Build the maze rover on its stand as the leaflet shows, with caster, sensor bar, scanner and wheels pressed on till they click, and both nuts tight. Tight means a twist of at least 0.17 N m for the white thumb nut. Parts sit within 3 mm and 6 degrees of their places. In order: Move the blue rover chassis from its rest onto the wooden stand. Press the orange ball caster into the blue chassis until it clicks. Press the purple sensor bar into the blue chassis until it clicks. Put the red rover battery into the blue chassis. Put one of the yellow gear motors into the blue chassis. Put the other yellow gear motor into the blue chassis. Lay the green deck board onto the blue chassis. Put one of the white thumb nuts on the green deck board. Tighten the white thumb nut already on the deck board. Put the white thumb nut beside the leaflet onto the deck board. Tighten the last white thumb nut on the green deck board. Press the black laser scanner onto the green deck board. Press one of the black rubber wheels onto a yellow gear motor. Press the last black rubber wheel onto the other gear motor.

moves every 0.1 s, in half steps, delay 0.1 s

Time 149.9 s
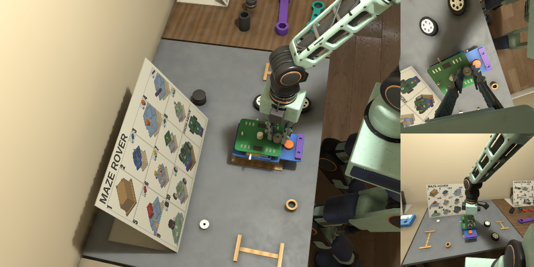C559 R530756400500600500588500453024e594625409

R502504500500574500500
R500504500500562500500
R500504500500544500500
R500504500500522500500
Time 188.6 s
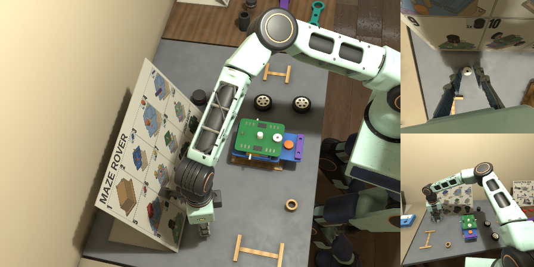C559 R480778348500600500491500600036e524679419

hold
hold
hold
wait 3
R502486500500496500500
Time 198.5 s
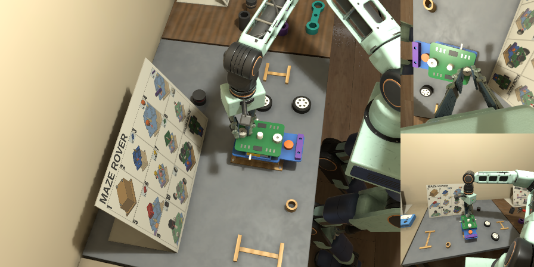C559 R508756406500600500402500481024e559683477

R502506498498598498500e510466488
R502506498500596500500
R502506498500596500500e512464486
R504506497500596500500
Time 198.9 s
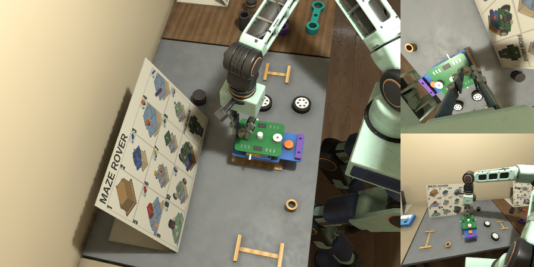C559 R508756405499600500414499551024e561674474

R504506497498596498500e511462482
R502506498498596498500e511464480
R502506498500596498500e511462476
R502504498500598500500
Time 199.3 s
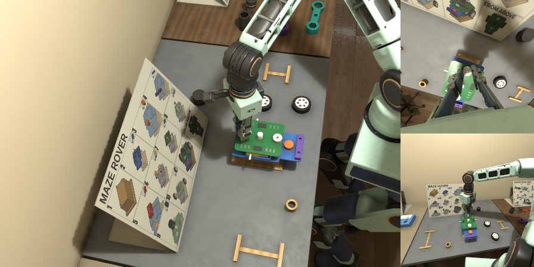C559 R507756405500600500479500598024e565664468

R504504497500598500500e512458472
R504504497500598500500
R504504497500596498500e511458466
R504504497500596500500
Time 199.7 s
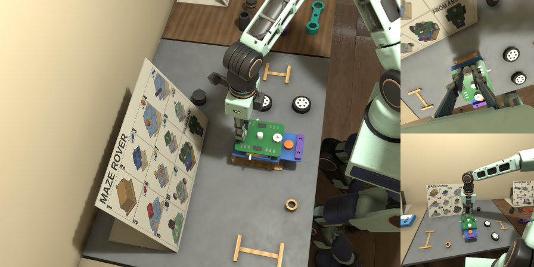C559 R507756405500600500542500591024e567656463

R504504497500596500500e510462462
R504504497500596500500
R504504497498596498500e510464458
R504504497500598500500e509466456
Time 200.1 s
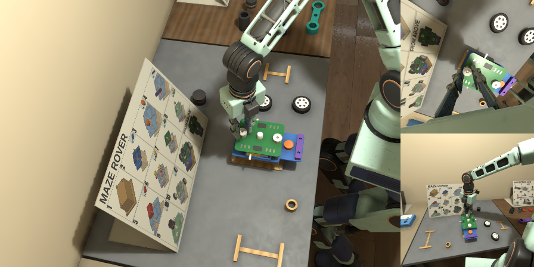C559 R507756405500600500592500540024e569648455

R504504497500596500500
R502504498500596500500e507470452
R501504496500598498500
R503504495500598498500
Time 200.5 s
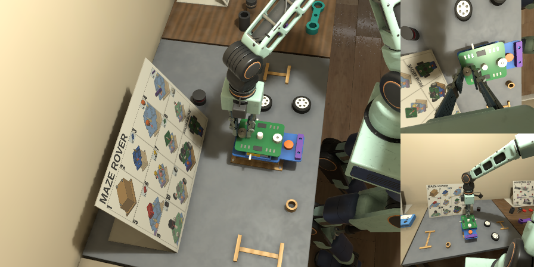C559 R507756406500600500591500459024e572639442

R504506497500592500500e510466422
R502504498500570500500e509470426
R502504498502546500500
R502504498502524500500e500492476
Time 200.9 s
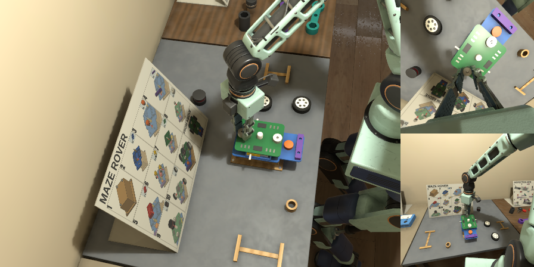C559 R507756406500600500560500420024e574634431

hold
hold
R502504498500500500514
R502504498500500500509
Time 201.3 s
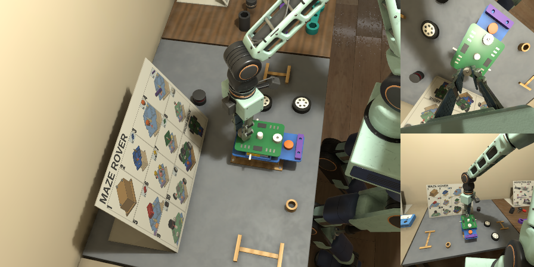C559 R507756406500600500554500416024e574633428

hold
hold
hold
hold
R500498500500484500500e501498496
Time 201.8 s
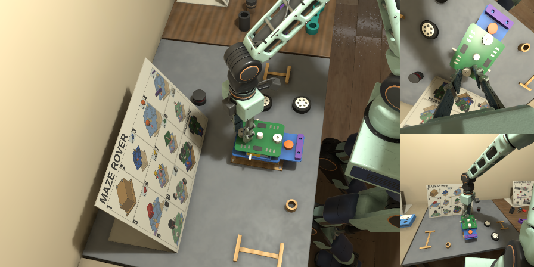C559 R507756406500600500555500416033e574633428

R500498500500464500500e503498493
R500500500500440500500
R500500500500418500500
R500500502500408500500
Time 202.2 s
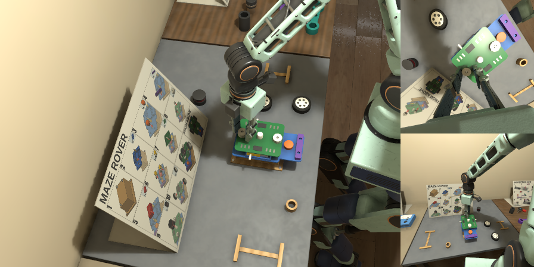C559 R507756405500600500580500440033e574633428

R500500500500406500500e495512535
R500500500500406498500
R500500500500408498500
R500500500500406500500e494518541
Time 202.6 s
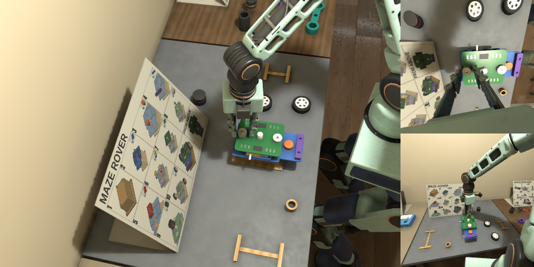C559 R507756405500600500599500516033e573636436

R498500500500404500500
R498500500500406500500
R500500498500406500500e493528548
R502500500500406500500
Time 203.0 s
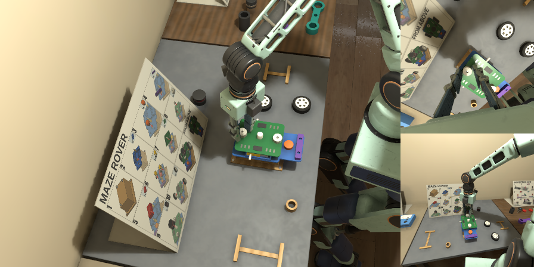C559 R507756405500600500570500572033e572639443

R500502502500408500500
R500502500500406500500e487536547
R500500500500406498500
R500500500500408498500e486542543
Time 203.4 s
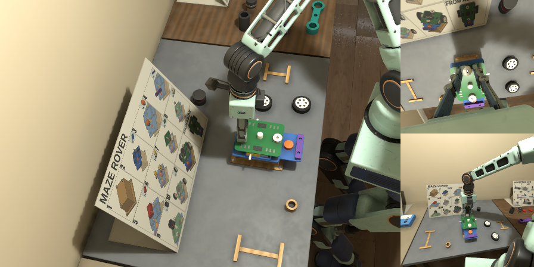C559 R508756405500600500505500600033e570646454

R500500498500406500500
R500500500500406500500e488542538
R502502500500406500500
R502502500500408500500e487542532
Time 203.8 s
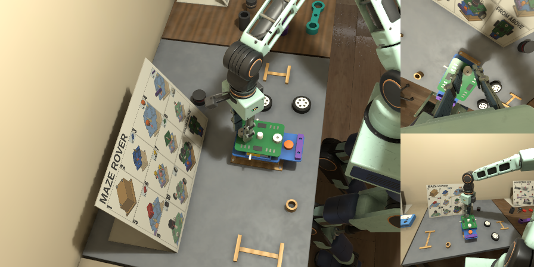C559 R508756405500600500431500573033e567658465

R502500500500406500500
R500500500500408500500e486542526
R498500500502408500500
R500502500502406500500e485542521
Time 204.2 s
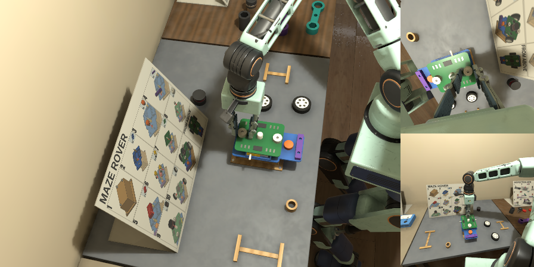C559 R508756406500600500400500509033e564667471

R500502500500406500500
R500502500500408500500
R500500500500406500500e488540516
R500500500500404500500
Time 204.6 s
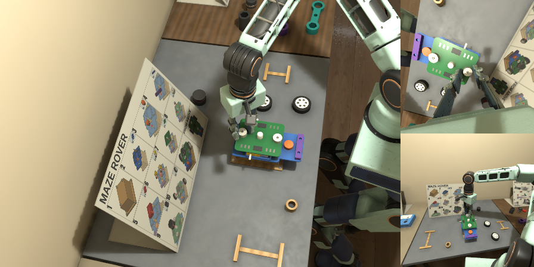C559 R508756406500600500419500441033e561676475

R500500500500410500500e488538512
R500500500500430500500
R500500500500456500500
R500500500500478500500
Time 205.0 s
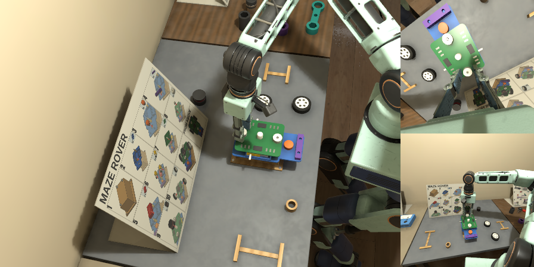C559 R507756406500600500457500410033e560682477

hold
hold
R500500500500502500487
hold
hold
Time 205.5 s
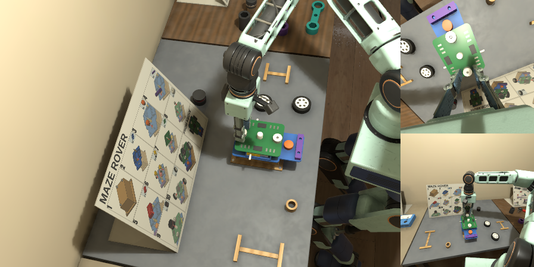C559 R507756406500600500463500407030e559682477

hold
hold
hold
R500502498500516500495
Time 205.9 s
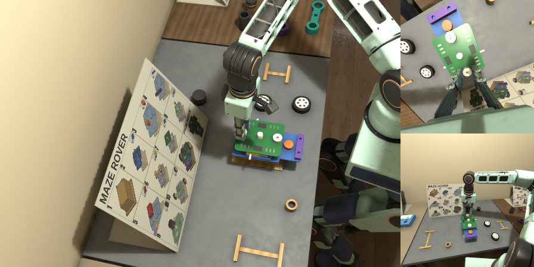C559 R507756406500600500462500407024e559682477

R500502498500534500500e499492496
R500502500500558500500
R500502500500582500500e509470491
R500502500500592500500
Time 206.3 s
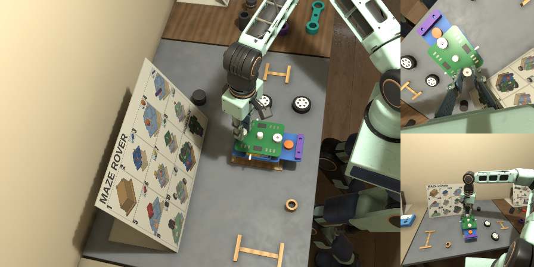C559 R508756406500600500427500432024e561678475

R500502500500592500500e510464484
R500502500500592500500
R502502500500592500500
R502502500500592498500e509462480
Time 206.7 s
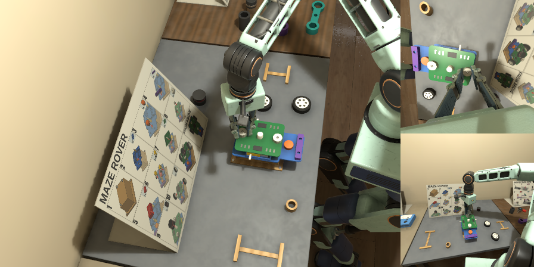C559 R508756406499600500400499495023e563669472

R502502500500592498500
R502502500500592498500e511462476
R502502500500592500500
R502502502500594500500e512460470
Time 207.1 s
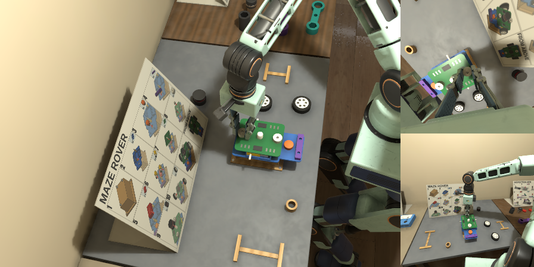C559 R508756405499600499416500554023e565662468

R504502501500592498500
R504502499500592498500e509462466
R504502499502592498500
R504502499502592498500e508462458
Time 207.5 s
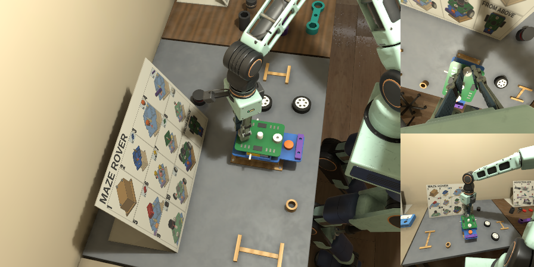C559 R507756405499600500481500598023e569651459

R504502499500592498500
R504502497500592500500e510466458
R504502497500592500500
R504502497500590498500
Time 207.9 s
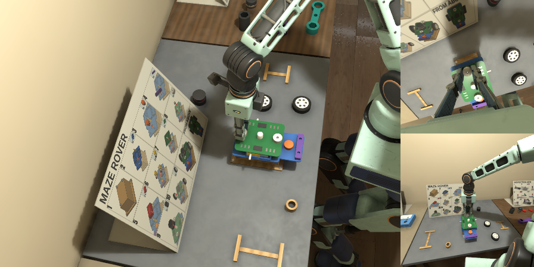C559 R507756405499600500549501587023e571643450

R504502497500592498500e505472455
R504502497500592498500
R504502497500590500500e506478457
R503502495502592500500
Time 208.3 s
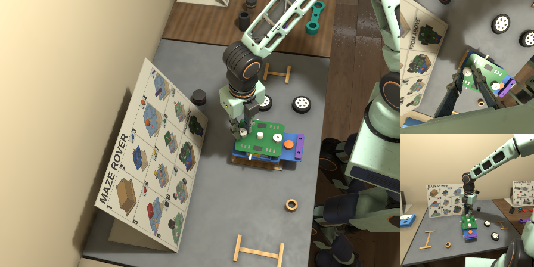C559 R507756406500600500594501535023e573637440

R503502495500592498500e502484461
R503502495500594498500
R501502496500594500500e503488467
R502502498500592500500
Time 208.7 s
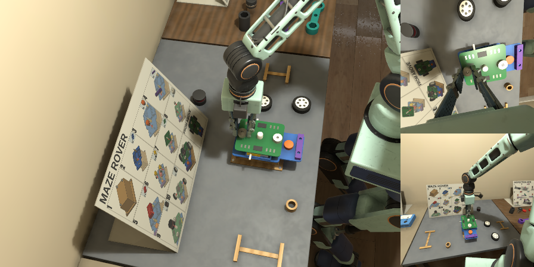C559 R507756406500600500597500474023e573635433

R502502498500588500500
R502502498500568500500
R500502498500546500500
R500500498500522500500
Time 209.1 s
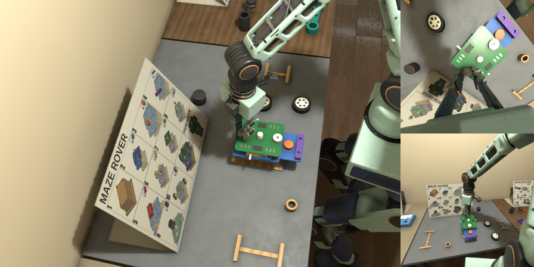C559 R507756406500600500566500425023e574633427

hold
hold
R500500498500500500514
R500500498500500500509
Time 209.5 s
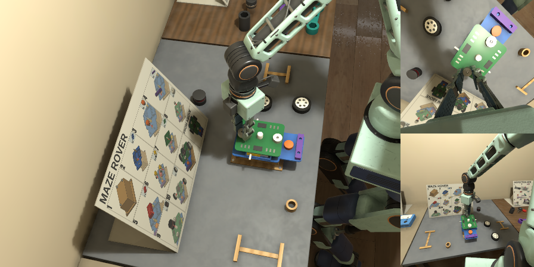C559 R507756406500600500561500421025e574632426

hold
hold
hold
hold
R500500500500484500500
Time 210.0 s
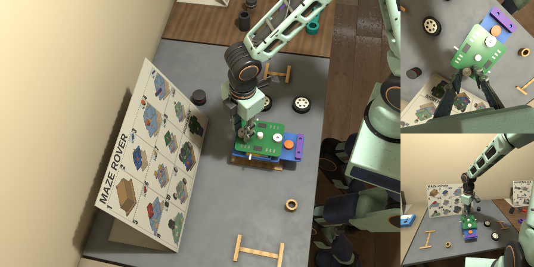C559 R507756406500600500561500421033e574632426

R500500500500464500500e498504516
R500500500500438500500
R500500500500414498500
R502500500500402498500e495512535
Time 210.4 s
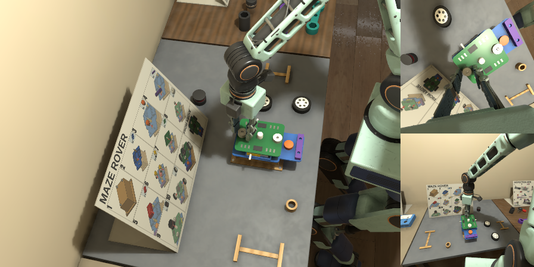C559 R507756405500600500590500456033e574634430

R500500500500402500500
R500500500500402500500e496516541
R500500500500402500500
R500500500500404500500e495522545
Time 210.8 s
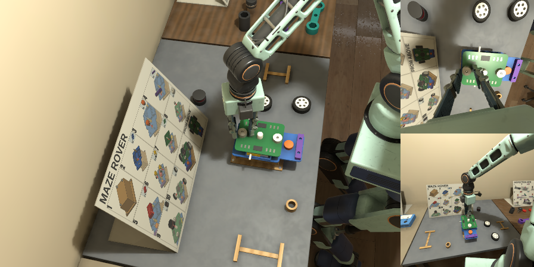C559 R507756405500600500596500529033e573637438

R500500500500402500500
R500502500500402500500
R500502500500404498500e489532548
R500500500500404498500
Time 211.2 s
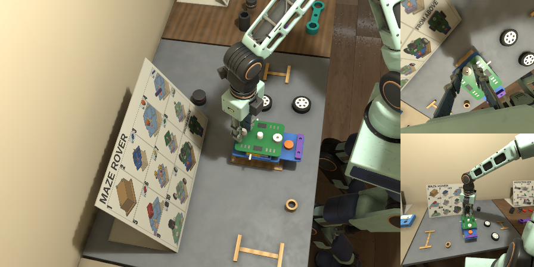C559 R508756405500600500550500586033e571643449

R500500500500402500500e487538550
R500500500500402500500
R500500500500404500500
R500500500500404500500e488542540
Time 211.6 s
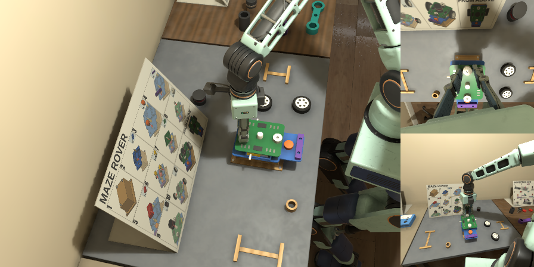C559 R508756405500600500487500599033e569649457

R500502500500404500500
R500502500500404500500e483546537
R500500498500404500500
R500500500500402500500e486546528
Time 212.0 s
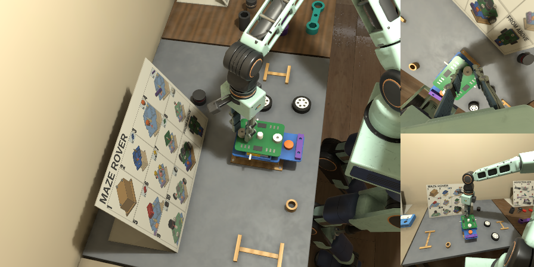C559 R508756405500600499417500556033e566661467

R500502500502404500500
R502500500502404500500e485544522
R500500500500404500500
R500500502500402500500
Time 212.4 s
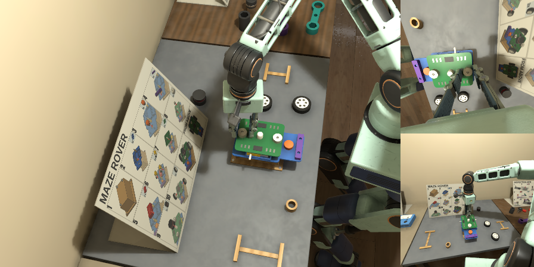C559 R508756406500600500401500485033e563671473

R500500500500402500500e486540516
R502500498500404500500
R500502498500406500500e486540512
R500500500502428500500
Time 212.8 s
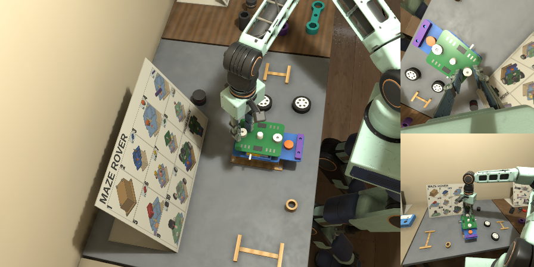C559 R508756406500600500437500423033e560679476

R500500500500454500500
R500500500500478500500
R500500500
hold
